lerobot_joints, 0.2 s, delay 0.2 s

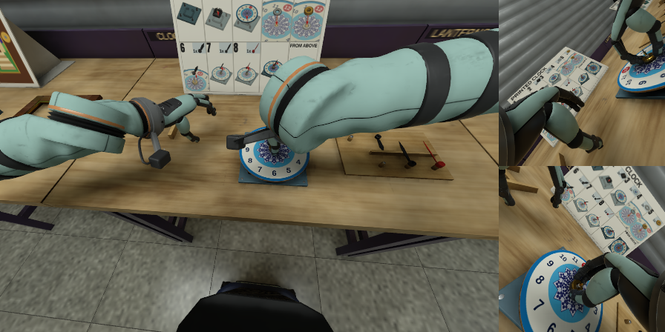R joints 124 49 -82 121 101 -103 131, 510 -10 43, 0 0 -100, 100 6 0, 16, tips 12 25 104, 20 53 105, 5 55 105. L joints 70 82 -36 137 66 -67 75, 549 154 62, 36 -19 -91, -82 41 -41, 60, tips 13 -3 104, 18 -75 105, 4 -75 105. Torso joints 80. Base. Camera 271 10 330, 54 8 -84, 10 -99 -4
{"right_j1.pos": 124.1, "right_j2.pos": 49.0, "right_j3.pos": -81.8, "right_j4.pos": 121.3, "right_j5.pos": 100.7, "right_j6.pos": -103.1, "right_j7.pos": 131.1, "right_grip.pos": 20, "right_thumb_x.pos": 12.3, "right_thumb_y.pos": 25.3, "right_thumb_z.pos": 103.9, "right_index_x.pos": 20.4, "right_index_y.pos": 53.0, "right_index_z.pos": 104.8, "right_middle_x.pos": 5.1, "right_middle_y.pos": 55.1, "right_middle_z.pos": 104.9, "left_j1.pos": 69.8, "left_j2.pos": 81.8, "left_j3.pos": -35.5, "left_j4.pos": 136.9, "left_j5.pos": 66.0, "left_j6.pos": -66.6, "left_j7.pos": 75.3, "left_grip.pos": 74, "left_thumb_x.pos": 12.7, "left_thumb_y.pos": -3.2, "left_thumb_z.pos": 104.4, "left_index_x.pos": 17.6, "left_index_y.pos": -75.5, "left_index_z.pos": 105.1, "left_middle_x.pos": 3.7, "left_middle_y.pos": -75.3, "left_middle_z.pos": 105.0, "t1.pos": 79.8, "forward.pos": 0.0, "left.pos": 0.0, "turn_left.pos": 0.0}

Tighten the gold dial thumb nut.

{"right_j1.pos": 128.1, "right_j2.pos": 42.7, "right_j3.pos": -88.4, "right_j4.pos": 116.6, "right_j5.pos": 109.0, "right_j6.pos": -111.2, "right_j7.pos": 152.7, "right_grip.pos": 2, "right_thumb_x.pos": 13.4, "right_thumb_y.pos": 31.3, "right_thumb_z.pos": 102.9, "right_index_x.pos": 19.6, "right_index_y.pos": 49.2, "right_index_z.pos": 103.7, "right_middle_x.pos": 5.7, "right_middle_y.pos": 52.1, "right_middle_z.pos": 103.7, "left_j1.pos": 67.5, "left_j2.pos": 80.3, "left_j3.pos": -36.7, "left_j4.pos": 136.1, "left_j5.pos": 63.1, "left_j6.pos": -65.5, "left_j7.pos": 74.8, "left_grip.pos": 74, "left_thumb_x.pos": 12.7, "left_thumb_y.pos": -3.2, "left_thumb_z.pos": 104.3, "left_index_x.pos": 18.4, "left_index_y.pos": -75.9, "left_index_z.pos": 105.1, "left_middle_x.pos": 3.7, "left_middle_y.pos": -74.4, "left_middle_z.pos": 105.0, "t1.pos": 89.3, "forward.pos": 0.0, "left.pos": 0.0, "turn_left.pos": 0.0}
